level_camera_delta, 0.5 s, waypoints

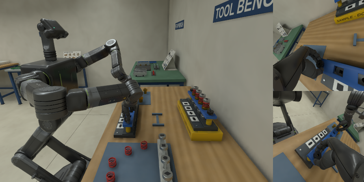R -65 414 694, 0 100 -1, -27 1 96, 23, tips 14 28 124, 24 65 125, 6 66 125, -10 43 55, -22 42 51. L -42 413 1018, 0 100 1, -76 0 -64, 23, tips 15 -28 124, 23 -67 125, 6 -66 124, -10 -41 57, -22 -41 52. Base. Camera 1359, -1 35 94, 100 4 0

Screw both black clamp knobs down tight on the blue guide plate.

R499501500500601500486t505524492i498488496m500491497r500500500l500500500 L501500501499595500486t503477493i499512497m500508497r499498498l500500500 B500500500
